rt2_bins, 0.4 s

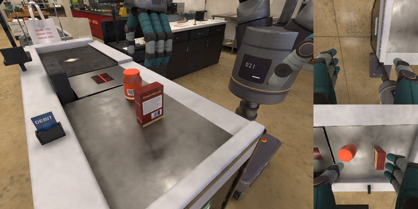R 792 -176 261, 8 -1 -100, 1 100 -1, 156, tips 0 -98 232, 37 86 234, 0 86 234, -37 86 234. L 699 369 285, 0 0 -100, 0 -100 0, 202, tips 0 120 232, 37 -117 234, 0 -117 234, -37 -117 234. Camera 1121 344 441, -49 -66 -57, -79 61 -1

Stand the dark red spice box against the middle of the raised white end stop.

0 146 180 101 127 117 128 99 128 138 128 128 116 128 128 116 128 128 116 128 128 129 128 128 128 128 0 128 128 128 128 128 128 128 128 128 128 128 128
